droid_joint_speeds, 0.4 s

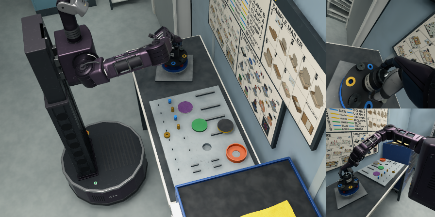R joints 106 15 -119 99 -112 39 -119, 514 79 151, 0 -1 -100, 77 64 -1, 60, tips 13 3 105, 20 76 106, 5 76 106, -8 34 55, -18 32 50. Torso joints 591. Base. Camera 129 -1400 1577, 12 61 -78, 96 -28 -7

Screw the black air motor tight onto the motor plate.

[-0.09, 0.09, 0.07, -0.21, 0.90, -0.25, -1.56, 0.25, 0.000, 0.000, 0.000, 0.000, 0.000, 0.000, 0.000, 0.000, 0.000, 0.000, 0.000, 0.000, 0.000, 0.000, 0.000, 0.000, 0.000, 0.000, 0.000]
